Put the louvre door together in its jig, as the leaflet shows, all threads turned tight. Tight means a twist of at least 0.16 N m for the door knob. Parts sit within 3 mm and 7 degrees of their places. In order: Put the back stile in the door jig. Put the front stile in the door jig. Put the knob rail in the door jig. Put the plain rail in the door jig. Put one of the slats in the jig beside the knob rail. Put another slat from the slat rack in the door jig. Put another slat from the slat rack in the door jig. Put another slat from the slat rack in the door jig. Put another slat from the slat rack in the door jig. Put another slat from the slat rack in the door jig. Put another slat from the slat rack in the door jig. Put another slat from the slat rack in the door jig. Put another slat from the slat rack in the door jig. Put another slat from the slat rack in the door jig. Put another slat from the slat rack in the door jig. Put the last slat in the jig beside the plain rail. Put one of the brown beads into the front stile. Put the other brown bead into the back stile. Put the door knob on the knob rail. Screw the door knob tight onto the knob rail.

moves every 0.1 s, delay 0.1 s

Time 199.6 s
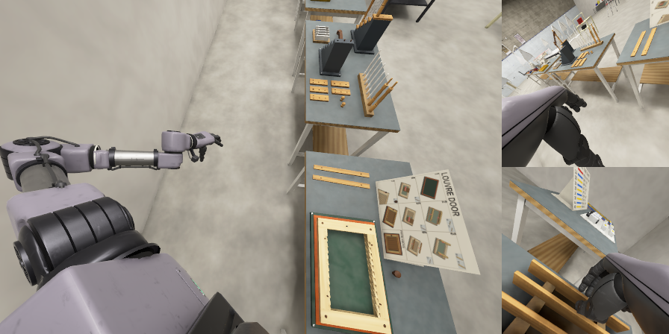C566 R595732068499600494487494401015t515532624i522562626m505561625r489540566l473538560e545628120 L454673346500600500433500426096t515512623i526395624m505394625r484394622l460398603e370592295

Rt500505500i499494500m500496500
Rm500495500
Rt500505500i499494499m500495500
Rt500504500i499494499m500495500
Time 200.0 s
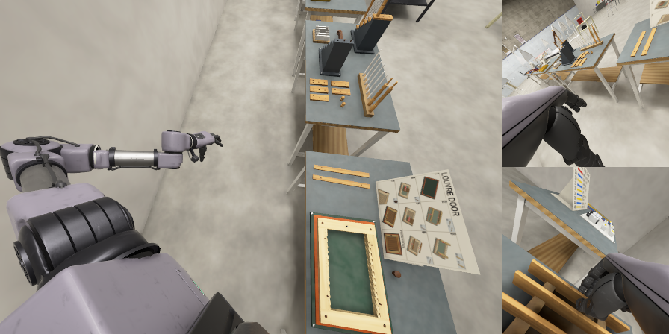C566 R595733068499600494487494401006t515536624i521556626m505557625r489540566l473538560e545628120 L454673346500600500433500426096t515512623i526395624m505394625r484394622l460398603e370592295

Ri500496500m500495500
Rt500501500i500499500m500499500
Rt502513495i500495497m500496497r500500499l500500499
Rt503525490i499489495m500491495r500500497l500500497
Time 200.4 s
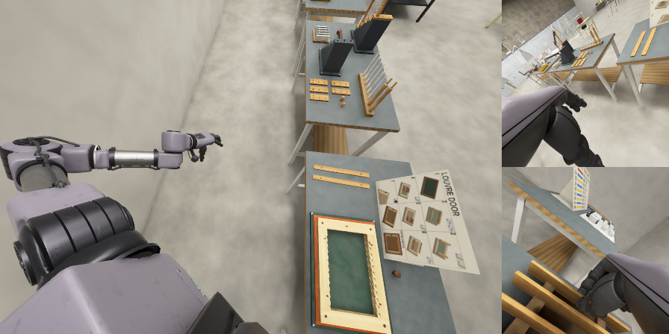C566 R595732068499600494487494401003t515536625i521554626m505554626r489540566l473538560e545628120 L454673346500600500433500426096t515512623i526395624m505394625r484394622l460398603e370592295

Rt504531485i499484493m500486492
R500498500r500500497
R500487500i499483493r500500497l500500498
R501474499l500500498
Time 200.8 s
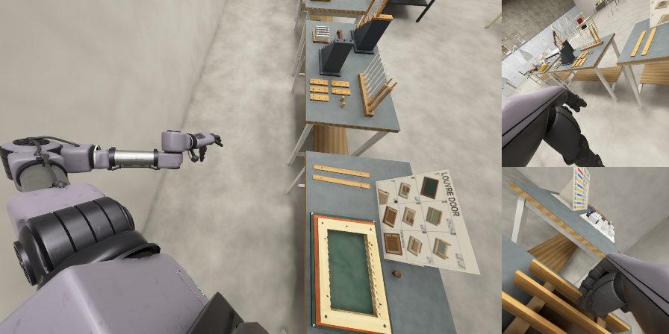C566 R595732068499600494487494401000t514540624i521554625m505554625r489540562l473537557e545627119 L454673347500600500433500426096t515512623i526395624m505394625r484394622l460398603e370592295

R502464502r500500497l500500498
R502462510502500500500i499483492m500486492r500501497l500500498
R504472527505500500500
R506486543507500500500r500501498l500501498
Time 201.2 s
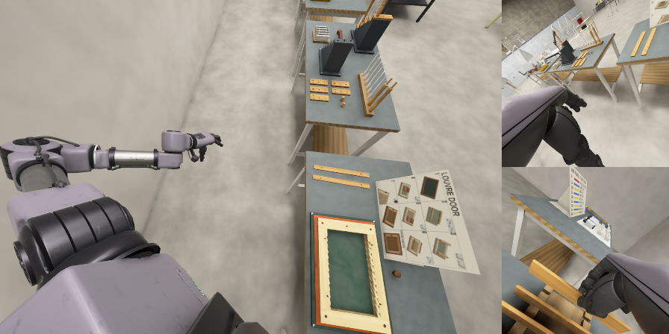C566 R596719070500600494487494401000t514540624i521554626m505554625r489540559l473538554e545610105 L454673346500600500433500426096t515512623i526395624m505394625r484394622l460398603e371592295

R508496553508500500500
R509499554509500500500r500501498l500501498
R510500554509500500500
R510500554509500499500
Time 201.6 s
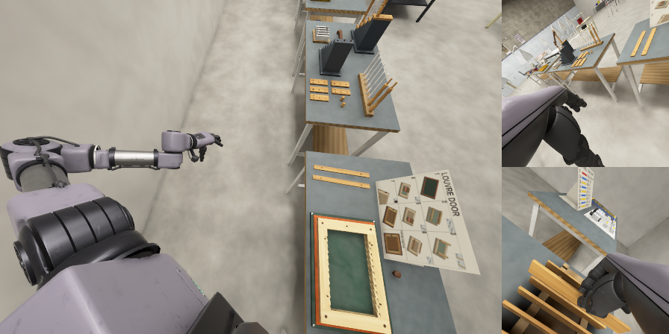C566 R599715093501600506487506401000t514540624i521554625m505554625r488542557l473539552e551602102 L454673346500600500433500426096t515512623i526395624m505394625r484394622l460398603e371592295

R509500554508500499500r500501499l500501499
R509500552508500500500
R509501553509500500500
R509501553509499499500
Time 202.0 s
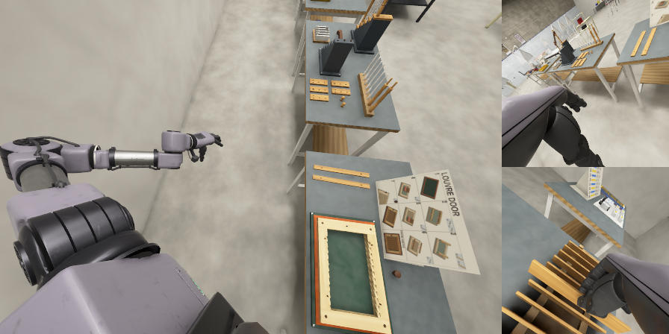C566 R603715117502598518487518403000t514540624i521554625m505554625r488543555l472540551e553605105 L454673346500600500433500426096t515512623i526395624m505394625r484394622l460398603e371592295

R509501554508499499500
R509500553508500499500
R509500553508500499500
R509501553508500499500
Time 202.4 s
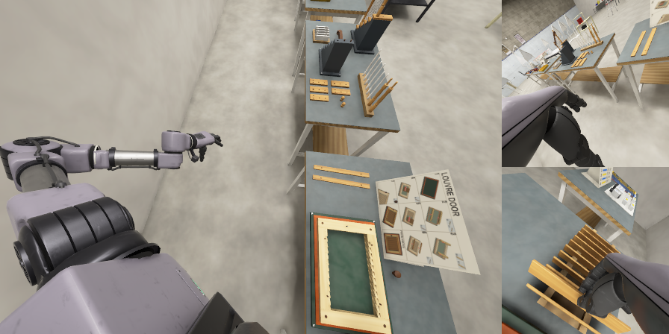C566 R607715141503595530488530405000t514540624i521554625m505554625r488543555l472540551e552615111 L454673346500600500433500426096t515512623i526395624m505394625r484394622l460398603e370592295

R509501553508500499500
R509500554509500499500
R509500553509500499500
R509501552508500499500
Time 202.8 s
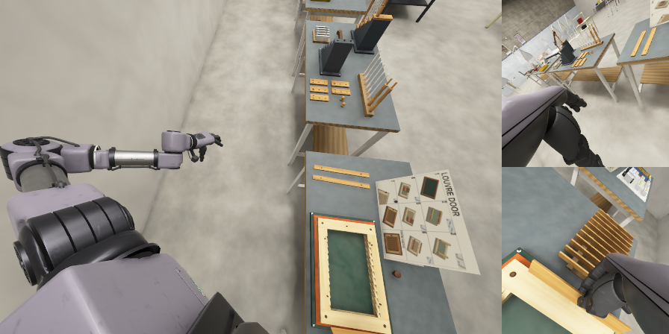C566 R611715164504591542489542410000t514540624i521554625m505554625r488543555l472540551e549628122 L454673346500600500433500426096t515512623i526395624m505394625r484394622l460398603e370592295

R509501554508500499500
R509501553508500499500
R509501554508500499500
R509501552508500499500
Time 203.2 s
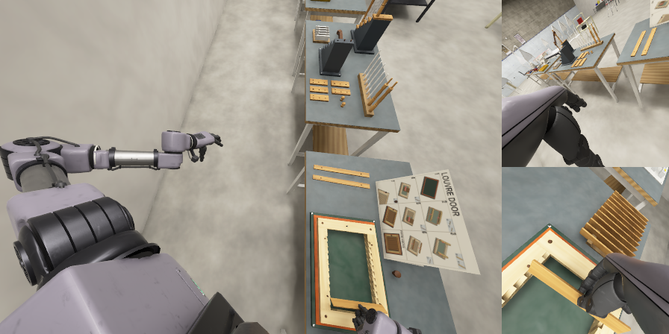C566 R615715188505585552489552416000t514540624i521554625m505554625r488543555l472540551e549640138 L454673346500600500433500426096t515512623i526395624m505394625r484394622l460398603e370592295

R509500553508500499500
R509500554508500499500
R509501554508500499500
R509501554508500498500
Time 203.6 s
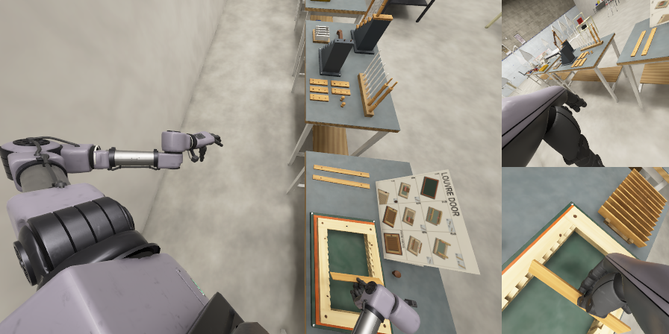C566 R619715212505578562490562422000t514540624i521554625m505554625r488543555l472540551e549646157 L454673346500600500433500426096t515512623i526395624m505394625r484394622l460398603e370592295

R509502552508500498500
R508504549508500499500
R506510535505500499500
R503515519503500500500
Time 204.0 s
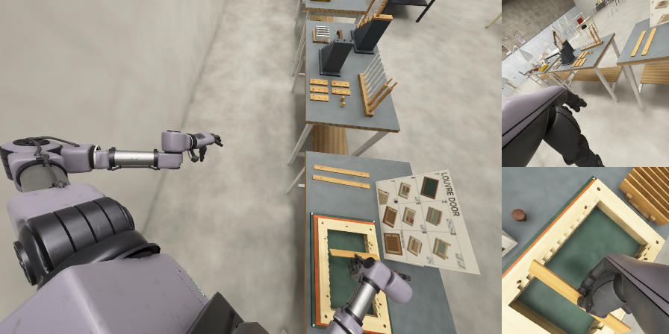C566 R623716234507570571491571430000t514540624i521554625m505554625r488543555l472540551e551648175 L454673347500600500433500426096t515512623i526395624m505394625r484394622l460398603e370592295

R500511507t505528487i499482492l500501500
R500503501
hold
hold
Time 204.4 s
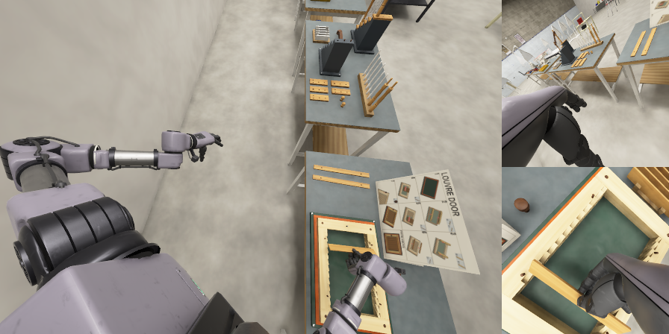C566 R623720237506569572491572431000t515539624i521554626m505554625r488543555l472540551e552648181 L454673346500600500433500426096t515512623i526395624m505394625r484394622l460398603e370592295

R501506506498500498500
R501511512
R501510513499500499500
R502507509
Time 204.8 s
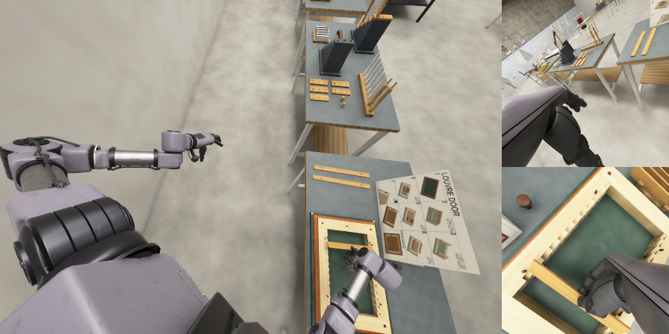C566 R623723241508570571493571430000t515539624i521554626m505554625r488543555l472540551e552647185 L454673347500600500433500426096t515512623i526395624m505394625r484394622l460398603e371592295

R501505506499500500500
R501504505
R502503503
R503502502
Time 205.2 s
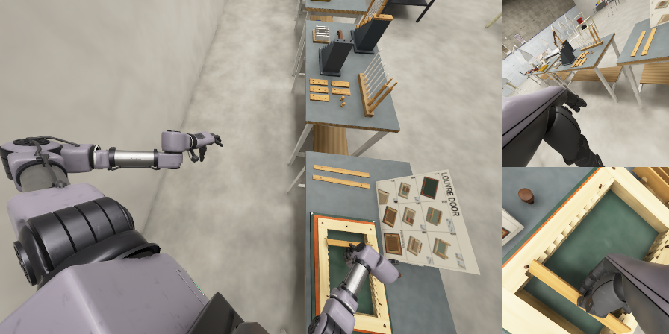C566 R624725243507571570493570429000t515539624i521554626m505554625r488543555l472540551e553646189 L454673346500600500433500426096t515512623i526395624m505394625r484394622l460398603e370592295

R502502502500501499500
R500502503500502498500
R500502504500502498500
R500502503500502498500
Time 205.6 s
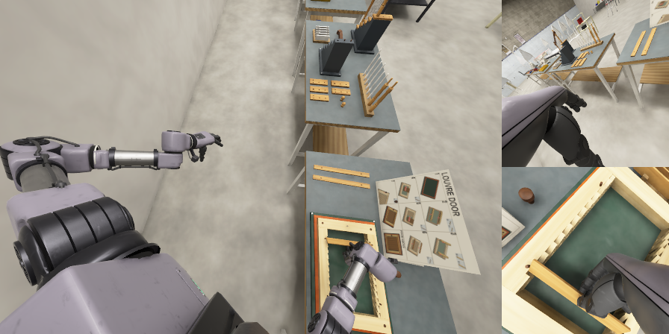C566 R624726244510571570493571430000t515539624i521554626m505554625r488543555l472540551e554646191 L454673346500600500433500426096t515512623i526395624m505394625r484394622l460398603e371592295

R501501502
hold
hold
hold
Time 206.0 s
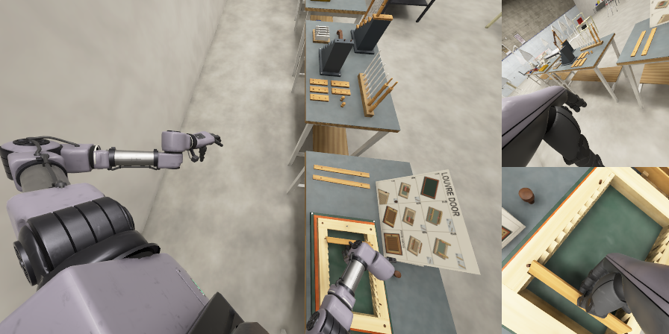C566 R624727245512571570493571430000t515539624i521554626m505554625r488543555l472540551e553646192 L454673346500600500433500426096t515512623i526395624m505394625r484394622l460398603e371592295

R500500500
R499501501
R500503504
R500504506
R501506508
R502507509
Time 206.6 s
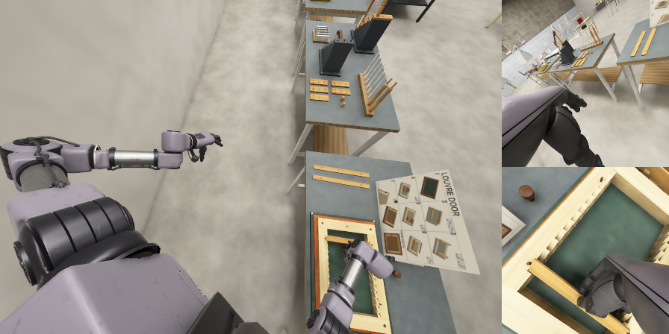C566 R624728246512571570493571430000t515539624i521554626m505554625r488543555l472540551e553646193 L454673346500600500433500426096t515512623i526395624m505394625r484394622l460398603e370592295

R503507510
R503507509
R502506508
R501504505499499501500t504522491i499486494m500490495
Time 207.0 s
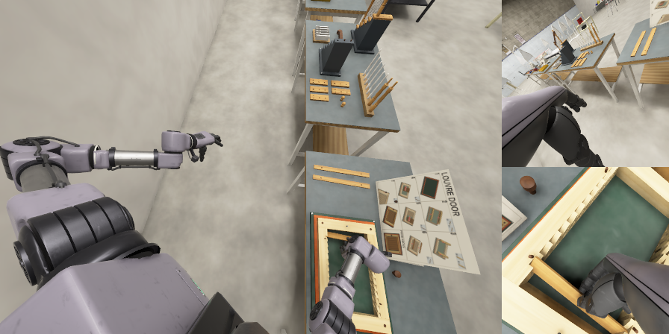C566 R625731250512570570493571430000t515539624i521554626m505554625r488543555l472540551e556643199 L454673346500600500433500426096t515512623i526395624m505394625r484394622l460398603e371592295

Rt501508497i500495498m500497498
R499500501500500500500t500499500i500501500m500501500
R499500500
Rm500501500
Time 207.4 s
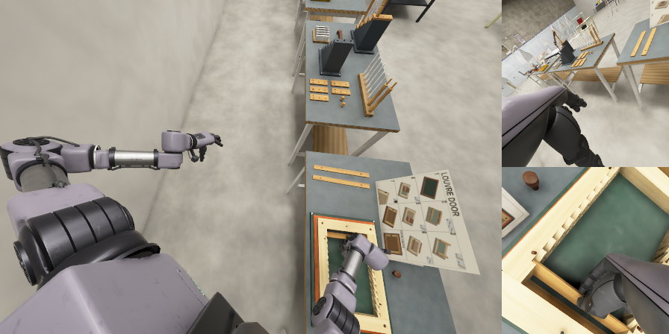C566 R625732252511571570493571430002t515538624i521555626m505555625r488543555l472540551e557642201 L454673346500600500433500426096t515512623i526395624m505394625r484394622l460398603e370592295

Rt500500499i500501500
Rt500498500i500503500m500503500
Rt500495500i501507499m500506500r500499503l500499502
Ri501505499r500497506l501498505
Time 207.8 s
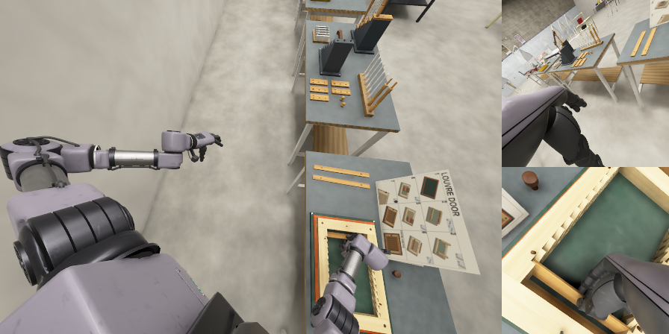C566 R625732252511571570493571430005t514536624i521557626m505556625r488543555l472540551e557642201 L454673346500600500433500426096t515512623i526395624m505394625r484394622l460398603e370592295

Rt500497500i500503500m500503500r500498507l501497506
R500498499r500498506l500498505
R499490492t501500500m500500501r500500505l500499504
R498479485m500500501r500500503
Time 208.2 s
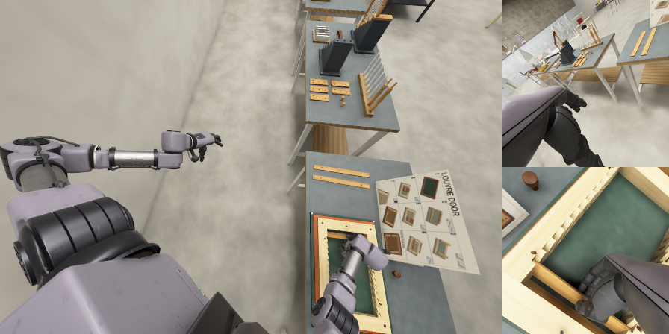C566 R625731251511571570493571430014t514532624i522562625m505561625r489540562l473537557e557642201 L454673346500600500433500426096t515512623i526395624m505394625r484394622l460398603e370592295

R497467479499500500500r500500502
R496460475498500501500
R494471464496500501500
R492487452494500501500
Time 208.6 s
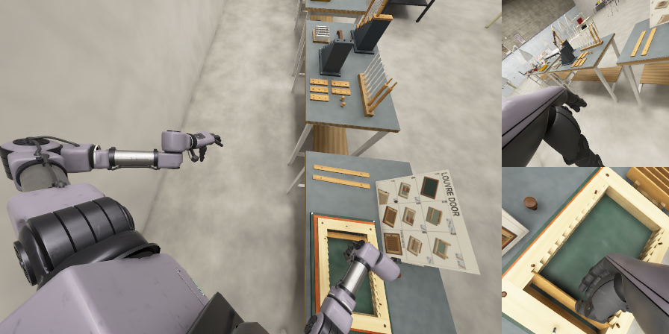C566 R623718243511572568492569428014t515532624i522561626m505561626r489540566l473537559e551647187 L454673346500600500433500426096t515512623i526395624m505394625r484394622l460398603e371592295

R490496446493500502500
R491499445492500502500
R492500446492500501500
R491500445492499501500
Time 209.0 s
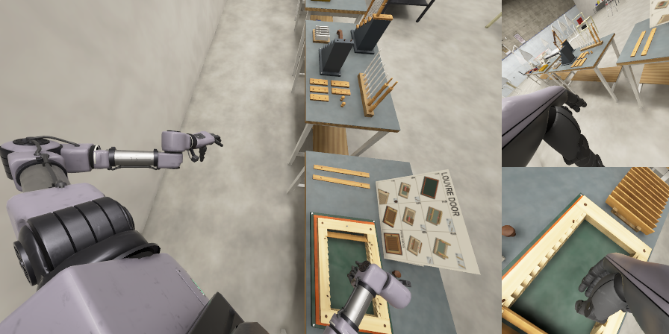C566 R620715221510579560491561421014t515532624i522561626m505561626r489540566l473537559e548649169 L454673346500600500433500426096t515512623i526395624m505394625r484394622l460398603e371592295

R491499445492499502500
R492499446492500502500
R491499445492500502500
R491500446493500502500
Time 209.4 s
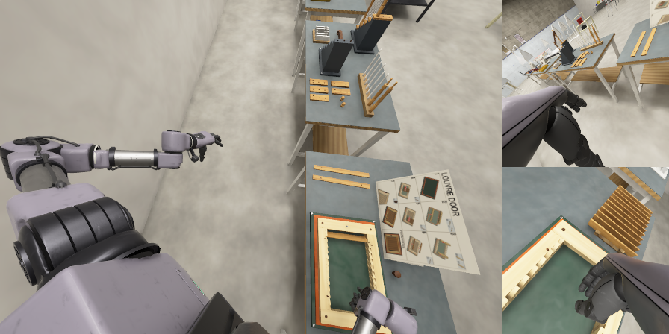C566 R616715196508586550490551414014t515532624i522561626m505561626r489540566l473537559e547645150 L454673346500600500433500426096t515512623i526395624m505394625r484394622l460398603e371592295

R491500446492500501500
R491499445492500501500
R491500446492500502500
R492500446492500502500
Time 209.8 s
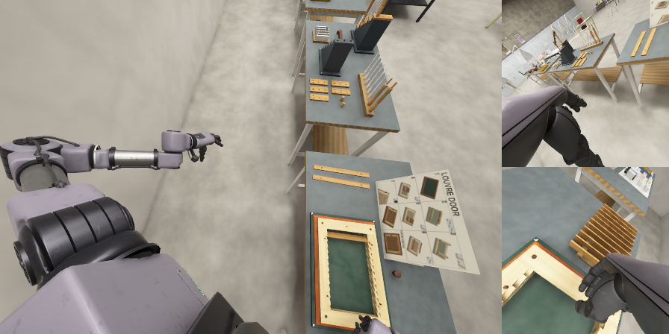C566 R612715172507591540489540409014t515532624i522561626m505561626r489540566l473537559e547636131 L454673346500600500433500426096t515512623i526395624m505394625r484394622l460398603e371592295

R491499446492500501500
R490499445492500501500
R491499445492500501500
R492500446492500502500
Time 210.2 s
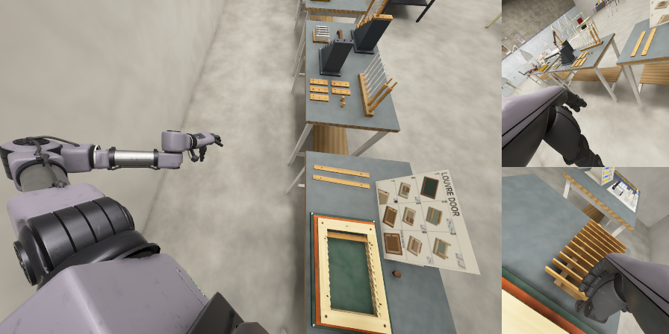C566 R608715148505596529489529405014t515532624i522561626m505561626r489540566l473537559e548623117 L454673346500600500433500426096t515512623i526395624m505394625r484394622l460398603e371592295

R491500446492500502500
R491499446492500501500
R491499445492500501500
R491500446492500501500
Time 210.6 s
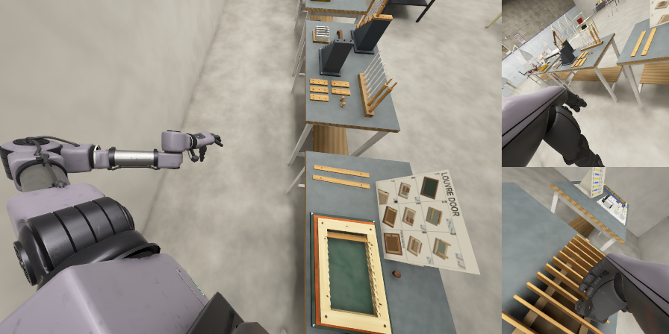C566 R604715123503598517488517402014t515532624i522561626m505561626r489540566l473537559e551611108 L454673346500600500433500426096t515512623i526395624m505394625r484394622l460398603e371592295

R491500446492500501500
R491500445492500502500
R491499446491500502500
R491501448492501501500
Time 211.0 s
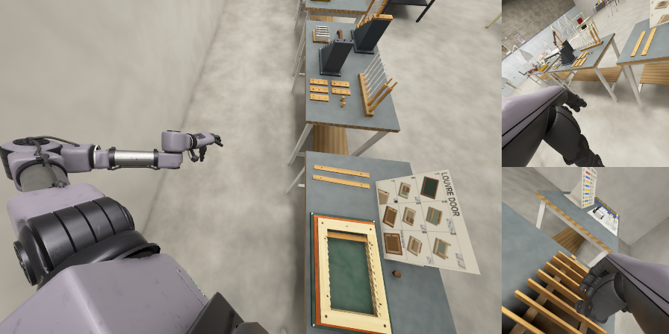C566 R600715099501600506488506401014t515532624i522561626m505561626r489540566l473537559e551604104 L454673346500600500433500426096t515512623i526395624m505394625r484394622l460398603e371592295

R492510452493501501500
R494519459493500500500
R495525476
R497525490498500500500
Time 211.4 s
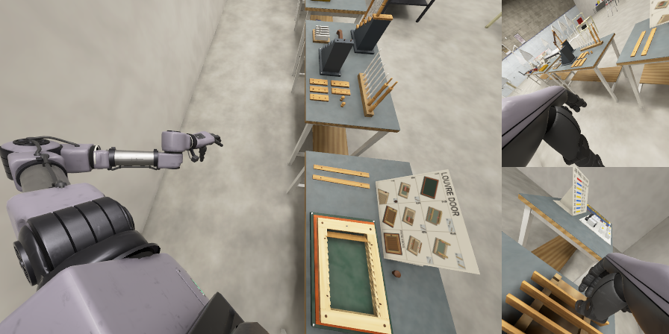C566 R597719078499600495487495401014t515532624i522561626m505561626r489540566l473537559e546610106 L454673346500600500433500426096t515512623i526395624m505394625r484394622l460398603e370592295

R499516499
hold
hold
hold
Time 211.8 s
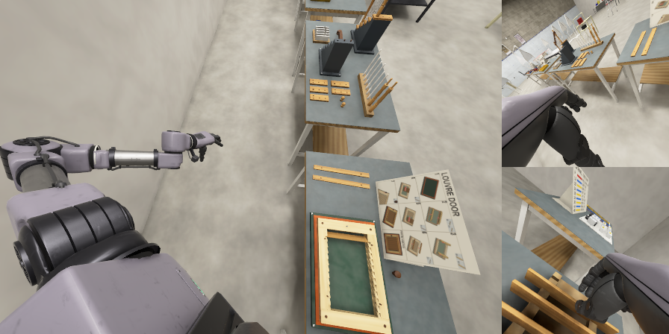C566 R596726075499600493487493401014t515532624i522561626m505561626r489540566l473537559e543620111 L454673346500600500433500426096t515512623i526395624m505394625r484394622l460398603e370592295

hold
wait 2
R501500501
hold
hold
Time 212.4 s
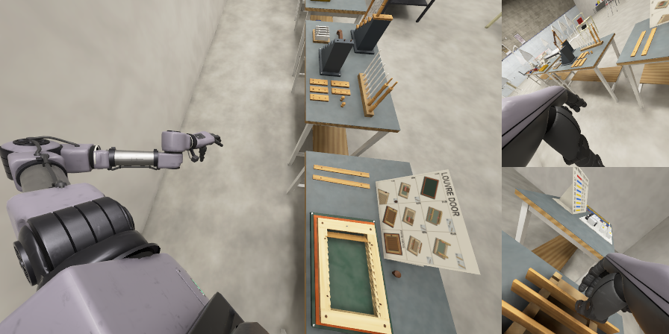C566 R596726075499600493487493401014t515532624i522561626m505561626r489540566l473537559e543620111 L454673346500600500433500426096t515512623i526395624m505394625r484394622l460398603e370592295

hold
R500508500
R500515499
R500516500
R500512500
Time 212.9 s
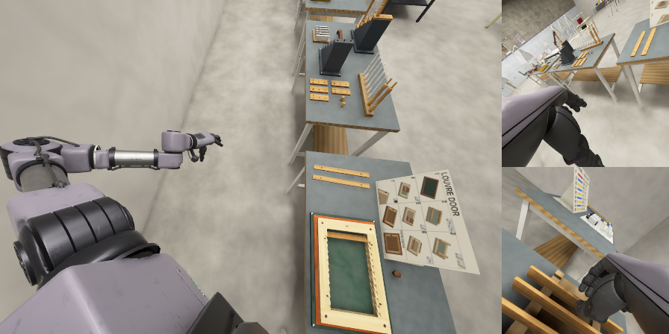C566 R596729075499600494487493401014t515532624i522561626m505561626r489540566l473537559e544624115 L454673346500600500433500426096t515512623i526395624m505394625r484394622l460398603e370592295

R500507500
hold
R500500500
Rt500501500i500497500m500497500
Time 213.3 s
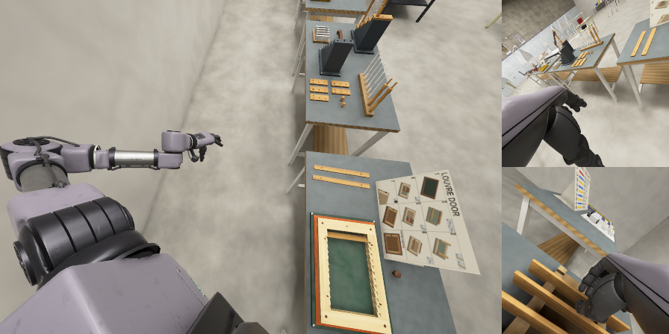C566 R596733075499600493487493401014t515532624i522561626m505561626r489540566l473537559e544628119 L454673346500600500433500426096t515512623i526395624m505394625r484394622l460398603e370592295

Rt500505500i499494500m500494500
hold
Rt500504500i499494499m500494499
Rt500504500i499494499m500494499
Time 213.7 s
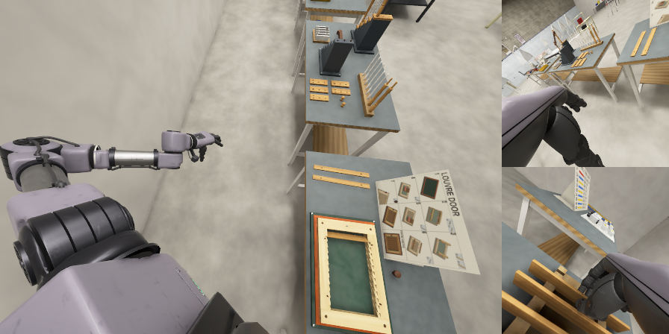C566 R596733075499600493487493401006t515536624i521557626m505556626r489540566l473537559e544627119 L454673346500600500433500426096t515512623i526395624m505394625r484394622l460398603e370592295

Rt500504499i500497499m500497499
Rt502517494i499493497m500493496r500500498l500501498
Rt503527487i499488494m500489493r500500497l500500497
R500498500t504530485i499486493m500487492
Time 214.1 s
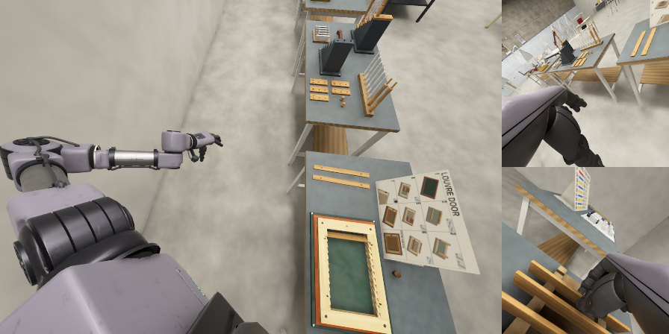C566 R596733075499600493487493401002t515537624i521554625m505554626r489540566l473537559e544627119 L454673346500600500433500426096t515512623i526395624m505394625r484394622l460398603e370592295

R501487500t504529486i499485493m500485492r500500497l500500498
R501475500t504528487r500500497l500500498
R501464502501500500500l500500498
R501461509502500500500m500486492r500500497l500500498
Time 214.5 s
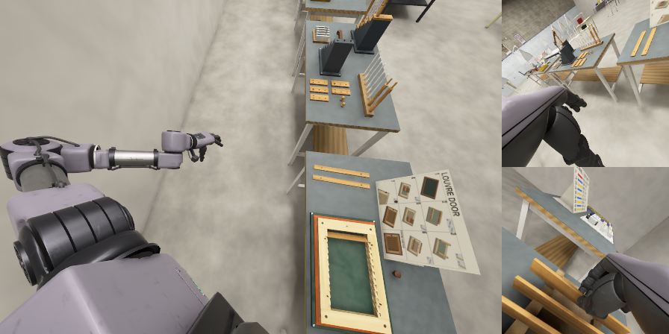C566 R597727075500600493487493401000t515539624i521554625m505553625r489540562l473538556e543621113 L454673346500600500433500426096t515512623i526395624m505394625r484394622l460398603e371592295

R504472526505500500500
R507486543508500500500r500501497l500501498
R508496551509500500500
R508499552509500500500
